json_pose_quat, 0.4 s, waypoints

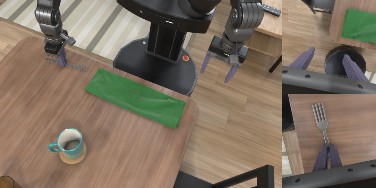R 530 -283 12, 0 1 -100, 99 15 0, 9. L 450 320 193, 0 0 -100, -3 -100 0, 77. Camera 1056 246 904, -50 -15 -85, -39 92 7
{"right": {"position": [0.530, -0.283, 0.012], "rotation": [0.003, -0.652, -0.759, -0.001], "gripper": 0.009}, "left": {"position": [0.450, 0.320, 0.193], "rotation": [0.001, -1.000, 0.016, 0.000], "gripper": 0.077}}

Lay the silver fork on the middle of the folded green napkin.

{"right": {"position": [0.530, -0.275, 0.046], "rotation": [0.002, -0.652, -0.759, 0.002], "gripper": 0.000}, "left": {"rotation": [-0.001, -1.000, 0.016, 0.000]}}
